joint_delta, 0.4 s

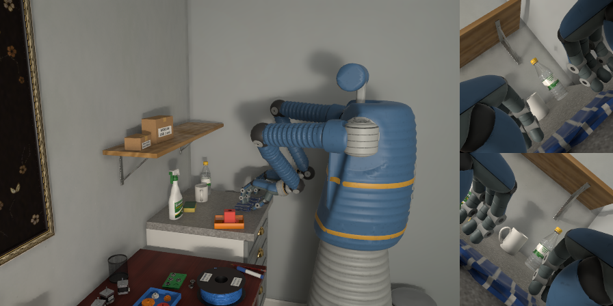R joints 100 23 -12 129 -26 102 -11, 528 -437 910, 57 -7 -82, 82 7 57, 32, tips 26 48 197, 37 105 199, 7 106 199, -21 101 193. L joints 89 -23 43 97 -161 -91 133, 551 -252 913, 56 -7 -83, -78 28 -56, 36, tips 27 -44 198, 37 -106 199, 7 -107 199, -21 -103 193. Torso joints 407. Camera 128 1709 1637, 26 -94 -21, -96 -27 0

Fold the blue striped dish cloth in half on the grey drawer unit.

R511500484540491516492512t500491501i500504500m500501500r499508500 L507503522535513475495504t500502500i500498500m500499500r499494501 T498
